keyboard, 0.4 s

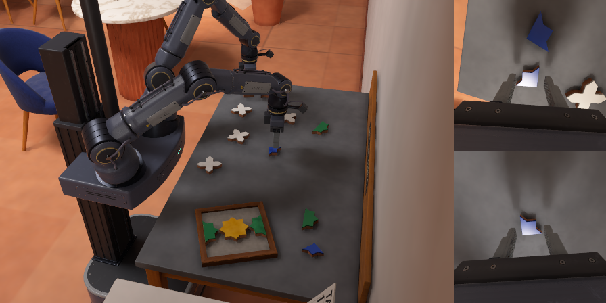R 148 984 1336, 0 100 -1, -10 -1 -99, 48. L 67 997 1750, 0 100 0, 6 0 -100, 48. Base. Camera 1044, -2 61 79, 100 3 0

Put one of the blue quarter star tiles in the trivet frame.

R> d1 f13 w4
